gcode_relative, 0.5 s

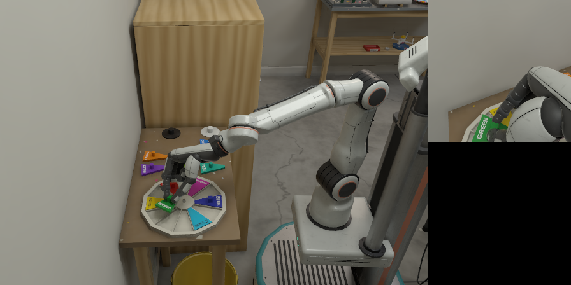R 621 224 76, 34 54 -77, 83 -55 -2, 1, tips 22 50 176, 23 80 178, 10 64 89, -15 61 80, -31 59 72. Camera 457 1069 881, 3 -81 -58, -100 -4 0

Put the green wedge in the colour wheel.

G91 G1 X0.4 Y33.6 Z-21.5 A0.7 B-0.4 C4.6 S0.5
